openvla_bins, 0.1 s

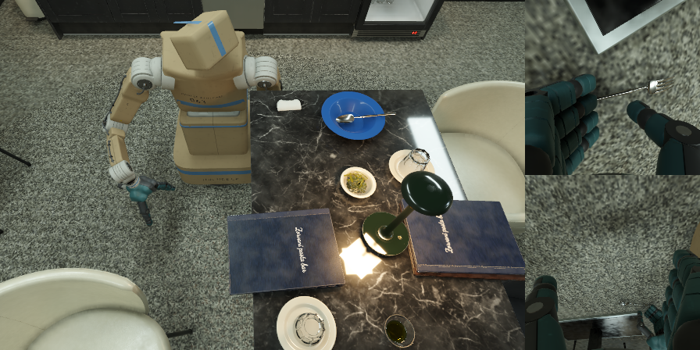R -502 135 1478, 27 56 78, 22 -83 52, 156, tips 0 -96 181, 43 93 184, 14 93 184, -14 93 184, -43 93 184. L 28 192 1716, -16 75 64, -41 54 -74, 42, tips 0 35 181, 43 -33 184, 14 -33 184, -14 -33 184, -43 -33 184. Camera 1630, 2 -51 -86

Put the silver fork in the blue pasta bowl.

128 128 128 128 128 128 255 128 128 128 128 128 128 128 128 128 128 128 128 128 128 128 127 131 126 129 137 138 70 128 128 128 128 128 128 128 128 128 128 128 128 128 128 128
